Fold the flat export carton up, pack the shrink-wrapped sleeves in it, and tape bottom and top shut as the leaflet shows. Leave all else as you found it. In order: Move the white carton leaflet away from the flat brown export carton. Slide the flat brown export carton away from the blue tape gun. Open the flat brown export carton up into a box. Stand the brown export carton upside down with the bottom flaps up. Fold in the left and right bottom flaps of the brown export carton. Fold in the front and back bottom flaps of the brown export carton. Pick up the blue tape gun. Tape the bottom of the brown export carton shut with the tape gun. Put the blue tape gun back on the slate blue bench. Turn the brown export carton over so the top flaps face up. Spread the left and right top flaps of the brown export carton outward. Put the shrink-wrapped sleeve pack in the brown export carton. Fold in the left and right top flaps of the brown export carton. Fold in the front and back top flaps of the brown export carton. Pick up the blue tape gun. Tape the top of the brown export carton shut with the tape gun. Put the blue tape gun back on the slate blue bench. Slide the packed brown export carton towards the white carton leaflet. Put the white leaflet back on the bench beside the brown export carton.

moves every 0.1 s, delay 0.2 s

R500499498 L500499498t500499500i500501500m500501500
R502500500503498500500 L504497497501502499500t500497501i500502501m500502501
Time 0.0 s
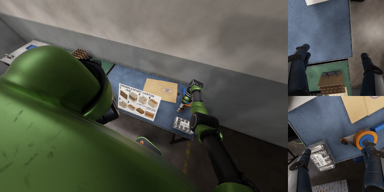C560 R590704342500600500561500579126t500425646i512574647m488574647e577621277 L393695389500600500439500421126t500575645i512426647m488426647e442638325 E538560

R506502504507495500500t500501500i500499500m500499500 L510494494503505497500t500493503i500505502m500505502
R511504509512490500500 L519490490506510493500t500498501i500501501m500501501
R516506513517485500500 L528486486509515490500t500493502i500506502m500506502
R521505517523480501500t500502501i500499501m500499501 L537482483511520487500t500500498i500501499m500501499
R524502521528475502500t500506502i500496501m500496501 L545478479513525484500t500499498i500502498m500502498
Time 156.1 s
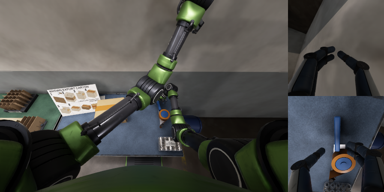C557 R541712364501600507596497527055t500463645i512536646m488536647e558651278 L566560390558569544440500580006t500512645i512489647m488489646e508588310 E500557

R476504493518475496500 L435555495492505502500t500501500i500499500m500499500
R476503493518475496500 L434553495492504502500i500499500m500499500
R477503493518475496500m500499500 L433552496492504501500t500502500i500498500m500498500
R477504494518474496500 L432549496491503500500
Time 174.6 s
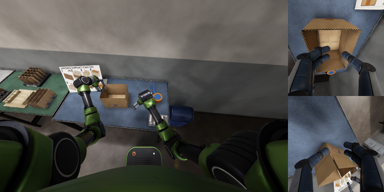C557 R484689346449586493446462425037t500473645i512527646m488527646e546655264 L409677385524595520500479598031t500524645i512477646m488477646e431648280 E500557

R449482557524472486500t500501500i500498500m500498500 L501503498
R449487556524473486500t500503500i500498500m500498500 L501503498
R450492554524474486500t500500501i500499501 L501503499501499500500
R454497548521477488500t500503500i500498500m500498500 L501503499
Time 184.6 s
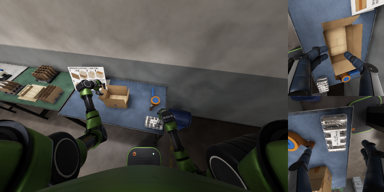C557 R536712324481598503482500402126t500427646i512572647m488572646e565655220 L410684379496597522543481588042t500530645i512471647m488471646e437653271 E500557

R500503500 L532512482507531533500
R500503500 L532512482507531532500t500504500i500496500m500496500
R500503499 L532512481507532532500
R500503499 L531511481507532532500t500504500i500496500m500496500
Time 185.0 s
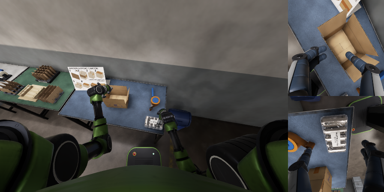C557 R536714324481598503482500402126t500427646i512572647m488572646e564655221 L418687375473590534571495570049t500534645i512468647m488468646e443656262 E500557

R501503499 L531512482508532531500
R501503499 L530513482508533531500t500504500i500496500m500495500
R501503499 L530513482508533531500
R500503498 L529513482508533531500t500503500i500496500m500496500
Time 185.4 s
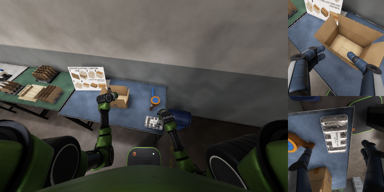C557 R536715324481598503482500402126t500427646i512572647m488572646e564655221 L428690370458574553589520542057t500538645i512464646m488464646e448658248 E500557

R500503499 L529513482509533530500
R500504499 L529512483509534530500t500504500i500496500m500496500
R501504499 L530512483509534529500
R501503499 L530512483509534529500t500503500i500496500m500496500
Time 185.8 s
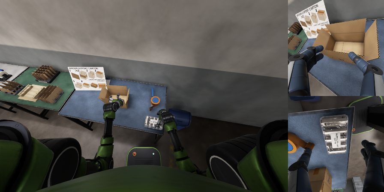C557 R536716324481598503482500402126t500427646i512572647m488572646e564655221 L439695364461551576585552509065t500542645i512460646m488460646e449657232 E500557

R501503499 L530512482508534529500t500503500
R500503499 L529512483509535529500t500503500i500496500m500496500
R500503499 L529512483509535529500t500503500
R500503499 L529512484509535529500t500503500i500497500m500497500
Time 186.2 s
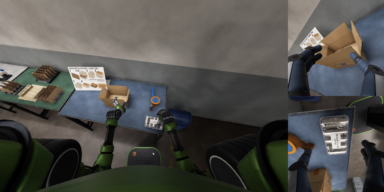C557 R536717324481598503482500402126t500427646i512572647m488572646e564655221 L447698360476535591566574489072t500545645i512456647m488456646e448656226 E500557

R500504499 L529512483509535529500t500503500i500497500m500497500
R501504499 L529511485509535529500t500503500i500496500m500497500
R501504499 L528511485509535528500t500504500i500496500m500496500
R501503499 L527511486509536528500
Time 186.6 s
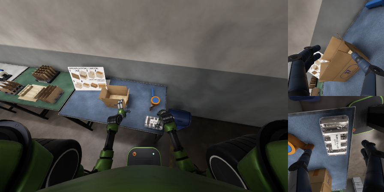C557 R536718324481598503482500402126t500427646i512572647m488572646e564655222 L457701356504522597531592478079t500549645i512453647m488453646e448655221 E500557

R500503499 L526511486510536528500t500504500i500497500m500496500
R500503499 L526511486510536528500t500503500i500496500m500496500
R500503500 L526510487510536527500t500503500
R500503500 L527509487510536527500t500503500i500496500m500497500
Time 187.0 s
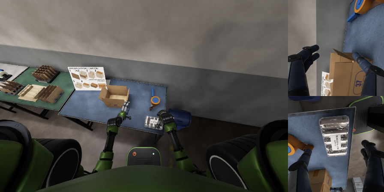C557 R536720324481598503482500402126t500427646i512572647m488572646e564655222 L467705351536519591493598483087t500553645i512449647m488449646e448655220 E500557

R501504500 L528510488510536527500t500503500i500497500m500497500
R501504499 L529510488510536528500t500504500i500497500m500496500
R500504499 L529510489510536527500i500497500
R500503499 L528510488510536527500t500504500i500496500m500497500
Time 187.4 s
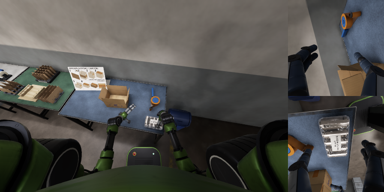C557 R536721324481598503482500402126t500427646i512572647m488572646e564655222 L476709347563525574460592503095t500556645i512444647m488445647e448655222 E500557

R500503499 L528510488510536527500m500497500
R500503499 L529510488510536527500t500504500i500496500m500496500
R500504499 L530509487511536527500
R500504499 L531509486511536526500t500504500i500496500m500496500
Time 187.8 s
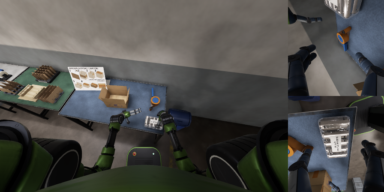C557 R536722324481598503482500402126t500427646i512572647m488572646e564655222 L487713342579542545441572537104t500561645i512440647m488440647e447656227 E500557

R500503499 L531508487511535526500
R501502499 L531508487511535526500t500504500i500496500m500496500
R501502499 L531508488511536526500
R501503499 L531508487511536526500t500503500i500496500m500496500
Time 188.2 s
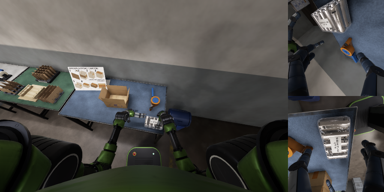C557 R536723324481598503482500402126t500427646i512572647m488572646e564655222 L496716338578559523443551564111t500565645i512437647m488437647e446657231 E500557

R501504499 L532509487512536526500i500498500
R501504499 L532509487512536526500t500503500i500497500m500497500
R500504499 L533510486512536526500
R500503499 L533510486512535526500t500503500i500497500m500497500
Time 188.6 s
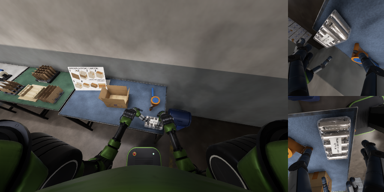C557 R537725324481598503482500402126t500427646i512572647m488572646e563655222 L507720333559581501466524591120t500569645i512432647m488432647e446658239 E500557

R500503500 L531510487512532523500m500498500
R500502499 L528509488510528520500t500502500
R500502499 L522508490508523516500
L517506492506517512500
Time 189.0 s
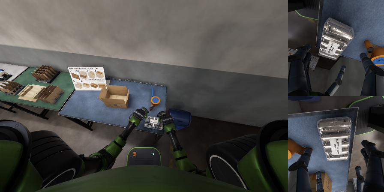C557 R537726324481598503482500402126t500427646i512572647m488572646e563655222 L515723329536593495495507600126t500572645i512429647m488428646e449658244 E500557

L511504495504511508500
hold
L502500498
hold
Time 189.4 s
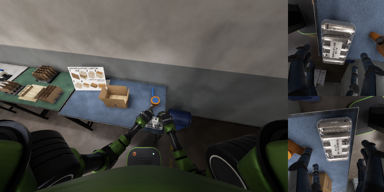C557 R537727324481598503482500402126t500427646i512572647m488572646e563655222 L521726327520598496516500599126t500573645i512428647m488428646e452658247 E500557

hold
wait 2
R499500499 L498500499
R498500499
hold
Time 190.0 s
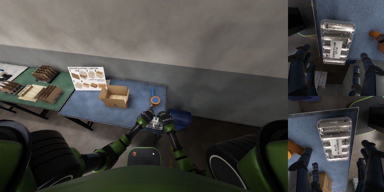C557 R537727324481598503482500402126t500427646i512572647m488572646e563655222 L522726327518598497518500598126t500573645i512428647m488428646e452658247 E500557

hold
hold
hold
R496501496500501500500 L496502496
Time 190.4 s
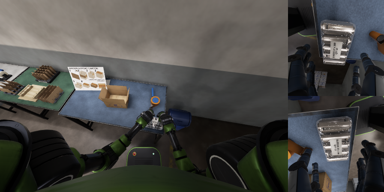C557 R536727324481598503482500402126t500427646i512572647m488572646e563655222 L521726327518598497518500598126t500573645i512428647m488428646e452658247 E500557

R492504492 L492505492
R486509488500502499500 L486510488500501500500
R481514485m500499500 L481514485t500499500
R479521484500502499500t500504501i500497501m500496501 L480522484500502499500
R481527485500502500500t500501500i500499500m500499500 L482527486m500501500
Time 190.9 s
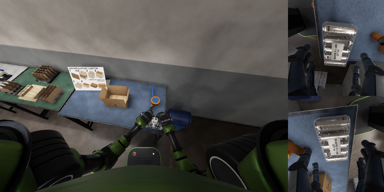C557 R534728322481598503481500402126t500427646i512572647m488572646e564655222 L519728325518598497518500598126t500573645i512428647m488428646e450658245 E500557

R487531489t500503501i500498501m500497501 L487533490t500499500i500501500
R493532493t500500499i500500499m500500499 L493533495
R497528496t500502500i500499500m500498500 L497530497t500499500i500501500m500501500
R499528496t500509502i500495501m500495501 L497529496t500495501i500504500m500504500
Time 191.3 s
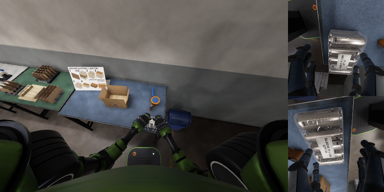C557 R529736318482598504479500402124t500429646i512570647m488570647e567655223 L514736321519598496520500598126t500572645i512429647m488429647e447658242 E500557

R500526498t500520506i500488503m500487503 L497528497t500492501i500505500m500505500
Rt500532507i500481503m500480503 Li500504500m500505500
Rt500535507i500482502m500482502 Lt500487504i500504500m500505500
Rt500535506i500487501m500487501 Lt500485505i500504500m500505500
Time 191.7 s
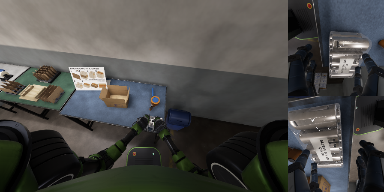C557 R528740322482598512479509403120t500424643i512562649m488561649e568655227 L514740324522597504520491598126t500577641i512434647m488434647e447658245 E500557

Lt500485505i500504500m500505500
Lt500485504i500504500m500505500
Lt500485504i500504500m500505500
Li500504500m500505500
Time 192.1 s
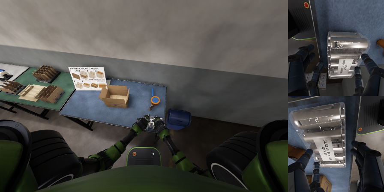C557 R528739322482597515478511403098t500431644i512547651m488545650e568655226 L514740324523597506520489597118t500573642i512438647m488439647e446658243 E500557

Lt500484505i500504500m500505500
Li500504500m500505500
Li500504500m500505500
R499522493 Li500504500m500505500
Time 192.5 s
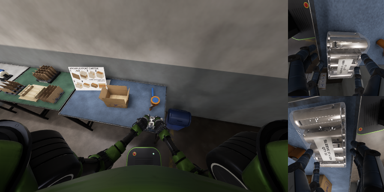C557 R528739322483597515478511403097t500431644i512546651m488544650e568655225 L514740324523597506520489597111t500572641i512443647m488445647e446658243 E500557

Li500504500m500505500
Li500504500m500505500
Lt500489505i500504500m500505500
Li500504500m500505500
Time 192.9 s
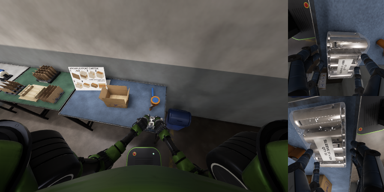C557 R528739322483597515478511403097t500431644i512546651m488544650e568655225 L514740324523597506520489597105t500572641i512448647m488452647e446658243 E500557

Li500504500m500505500
Lt500489505i500505500m500505500
Li500505500m500505500
Li500505500m500505500
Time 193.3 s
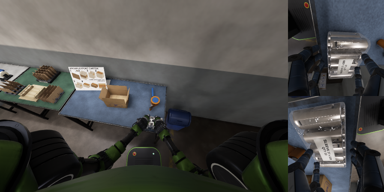C557 R528739322483597515478511403097t500431644i512546651m488544650e568655226 L514740324523597506520489597102t500574641i512453647m488458647e446658243 E500557

Lt500489504i500505500m500505500
Li500505500m500505500
Li500505500m500505500
Li500505500m500505500
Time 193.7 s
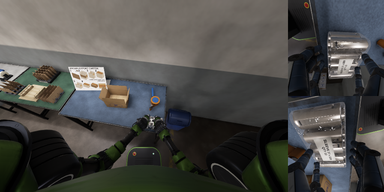C557 R528739322483597515478511403097t500431644i512546651m488544650e568655226 L514740324523597506520489597097t500574641i512458647m488463647e446658243 E500557

Li500505500m500505500
Li500505500m500505500
Li500505500m500505500
Li500505500m500505500
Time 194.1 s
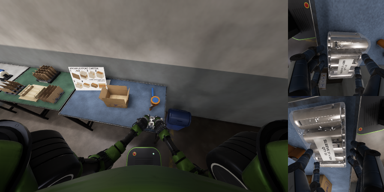C557 R528739322483597515478511403097t500431644i512546651m488544650e568655226 L514740324523597506520489597091t500574641i512464647m488468647e446658243 E500557

Li500505500m500505500
L497519498489500504500i500506500m500500499
Li500506500
Li500502500
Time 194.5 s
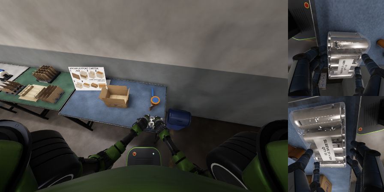C557 R528739322483597515478511403097t500431644i512546651m488544650e568655226 L514740324522597506520490597086t500574641i512470647m488472647e446658243 E500557

Lt500479506i500507498m500508499
Lt500469506i500514496m500515497
Lt500461506i500519494m500520495
hold
Lt500461505i500519494
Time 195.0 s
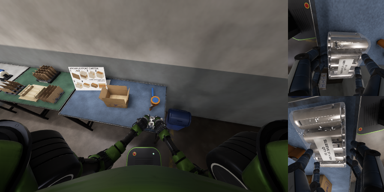C557 R528739322483597515478511403097t500431644i512546651m488544650e568655225 L514740323522597506520490597083t500573641i512472647m488473646e446658243 E500557

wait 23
R499521493t500528505 L497519498t500465505i500518495
R499518493t500525505i500503500m500503500 L497516499t500483505i500509498m500509498
R499514494t500511505i500514499m500515499 L497511499t500501500i500499500m500500501
R500504496t500499503i500524497m500523498 L498502501t500501500i500498500m500498500
R500494498t500495501i500522496m500522497 L499491502t500502500i500497500m500497500
R500483501t500497501i500515497m500516497 L500480504t500502501i500495500m500495500
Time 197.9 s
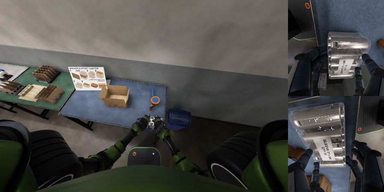C557 R528739321482598513478509403108t500429644i512554651m488553650e568655225 L514740323522598504521491597086t500575640i512472647m488473647e446658242 E500557

R499474504t500498501i500507498m500509498 L501471505t500504502i500486500m500486500
R499473503 L502471504t500503503i500471500m500471500
R500479501 L501478501t500499504i500468500m500463500
R500488498499500500500t500501500 Lt500496503i500474500m500469499
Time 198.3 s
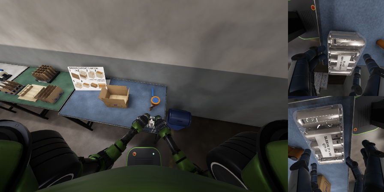C557 R528733318482598506479502402126t500424646i512573647m488573647e568655222 L514733321519598498521498598100t500579641i512462647m488463647e446658240 E500557

Lm500483499
Lt500497501i500490499m500493499
hold
Lt500499501m500499500
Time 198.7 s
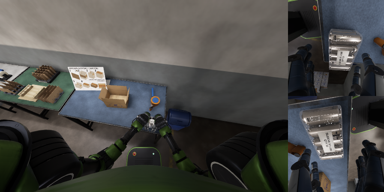C557 R528729319482598504479500402126t500425646i512574647m488574647e568655223 L514729322519598496520500598126t500576645i512429647m488427647e446658241 E500557

hold
hold
hold
R500501499
R500502499 L500501499
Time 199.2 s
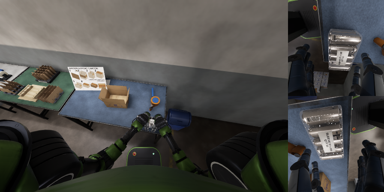C557 R528729319482598504479500402126t500425646i512574647m488574647e568655222 L514730322519598496520500598126t500575645i512426647m488426647e446658241 E500557

hold
R500501499
hold
hold
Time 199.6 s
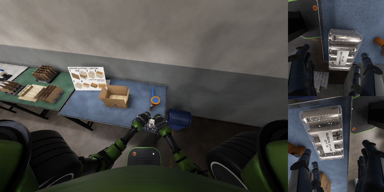C557 R528729319482598504479500402126t500425646i512574647m488574647e567655222 L514730322519598496520500598126t500575646i512426647m488426647e447658241 E500557

R504500502m500499500 L502501501
R508501505500499500500t500501500 L506501504500499500500t500499500i500501500
R514503510500498500500t500504501i500497501m500497501 L511502508t500496501i500504501m500503501
R517504513t500502500i500498500m500499500 L514503511500498500500t500498500i500502500m500502500
R517504513501498500500t500503501i500497501m500498501 L514503511t500497501i500502501m500503501
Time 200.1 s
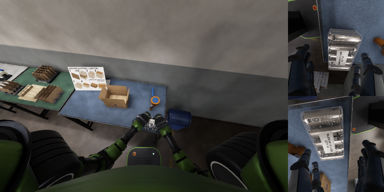C557 R529729320482598504479500402126t500425646i512574647m488573647e567655222 L515730323519598496520500598126t500575646i512426647m488426647e447658242 E500557

R514504510t500499499i500500499m500500499 L512503509500498500500t500501499i500500499m500500499
R509506506t500502500i500499500m500499500 L508506505
R504510503500499500500t500499499i500500499m500500499 L504511501i500499499
R501517500t500502501i500498501m500499501 L501517499t500499500i500499500m500501500
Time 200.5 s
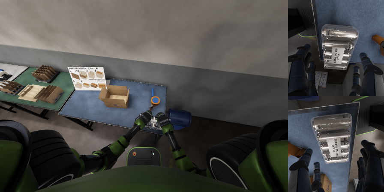C557 R534731324481598504481500402126t500428646i512571647m488571647e564656223 L519731326519598497518500598126t500572646i512429647m488429647e451658246 E500557

R500522500t500499500i500501500m500501500 L499523499i500501500
R500526499t500503501i500498501m500498501 L498527500
R500527499t500500499i500500499m500499499 L498528500i500501500
R500524498t500502501i500498501m500498501 L499524500
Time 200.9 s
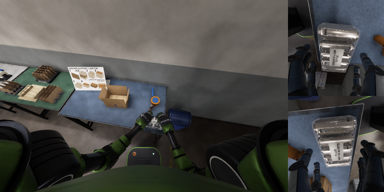C557 R535735325481598503482500402125t500429646i512570647m488571647e563656225 L520736327519598497518500598126t500572646i512429647m488429647e452658248 E500557

R500519498t500508502i500494502m500495502 L500518499
R500511498t500499499i500501499m500500499 L500510499
hold
R499502499m500503498
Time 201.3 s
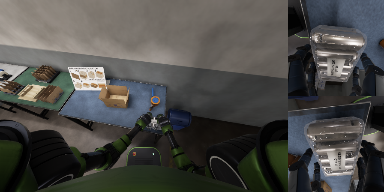C557 R535743324481598503482500402119t500432647i512568648m488569648e562656227 L520744327519598497518500598125t500572646i512430647m488429647e454657250 E500557

Rt500502499i500497499m500498499 Lt500496500i500504500m500504500
Rt500504500i500495500m500495500 Lt500495500i500505500m500505500
Rt500505500i500495500m500495500 Li500505500m500504500
Rt500505500i500495500m500495500 L500500499t500496500i500505500m500504500
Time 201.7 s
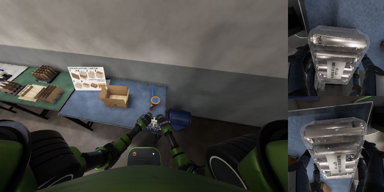C557 R535745324481598504482500402119t500432646i512567646m488567647e562656228 L520745327519598497518500598120t500569646i512432647m488432647e454657250 E500557

Rt500504500i500495500m500495500 Lt500496500i500505500m500504500
Rt500504500i500495500m500495500 L500500499t500496500i500505500m500504500
Rt500504500i500495500m500495500 Lt500496500i500505500m500504500
Rt500504500i500495500m500495500 Lt500496500i500505500m500504500
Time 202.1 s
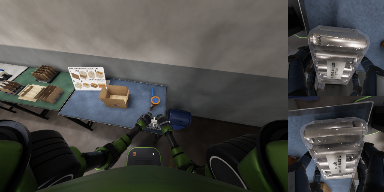C557 R535745324481598504482500402106t500438646i512561646m488561647e562656228 L520745327519598497518500598108t500564646i512439647m488438647e454657250 E500557

Rt500504500i500495500m500495500 Lt500501500i500505500m500504500
Rt500501500i500499500m500499500 Li500505500m500504500
Rt500509501i500492501m500493501 Li500499500m500504500
Rt500520501i500484501m500485501 Li500499500m500504500
Rt500527500i500478501m500479501 Lm500505500
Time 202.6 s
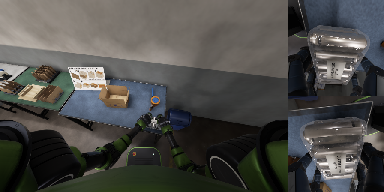C557 R535745324481598503482500402100t500441645i512558646m488558646e562656228 L520745327519598497518500598102t500563646i512444646m488443647e454657250 E500557

R500499499m500479501 Lt500491502i500508501m500506501
Rt500526499i500476500m500477500 Lt500480502i500516501m500514501
Lt500473501i500522500m500521500
Lm500522500
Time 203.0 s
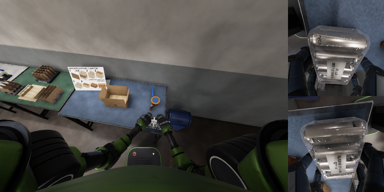C557 R535745324481598503482500402096t500444646i512557646m488557647e562657228 L520745327519598497518500598099t500561646i512445647m488445647e454657250 E500557

Lt500476500i500523499m500523499
hold
Lm500523500
hold
hold
hold
L499498500
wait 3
R500495499 L499494500
R501491499 L499489500
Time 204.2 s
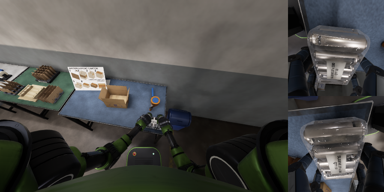C557 R535745324481598503482500402096t500444645i512556646m488556647e562656228 L520745327519598496518501598096t500558646i512445647m488445647e454657250 E500557

R501484499 L499482500501500500500
R501476499 L499474500
R501467499 L499467499
R501461499 L499461499
R501454499 L499455499
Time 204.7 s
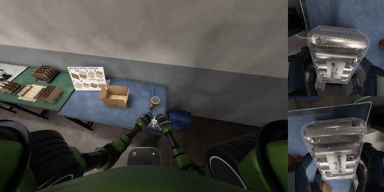C557 R535743323481598503482500402096t500444645i512556646m488556647e562656226 L519742326519598496518501598096t500558646i512446647m488445647e453657248 E500557

R500448500 L499449501
R500442504 L499443504
R500437508 L499437507
R500434513 L499435512
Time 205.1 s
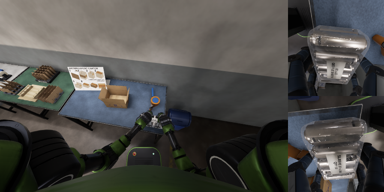C557 R535731324481598503482500402096t500444645i512556646m488556647e563656223 L520731326519598496518500598096t500558646i512446647m488445647e451658246 E500557

R500428518 L499435517
R500433523 L499434522
R499440527 L499440525
R499450526 L498449525
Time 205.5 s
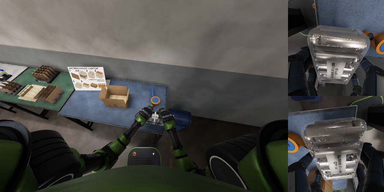C557 R535713327481598503482500402096t500444645i512556646m488556647e563656224 L520713329519598496518500598096t500558646i512446647m488445647e451658247 E500557

R500457524 L498458523
R500464520 L498465520
R500469517 L498470516
R500474513 L498475512
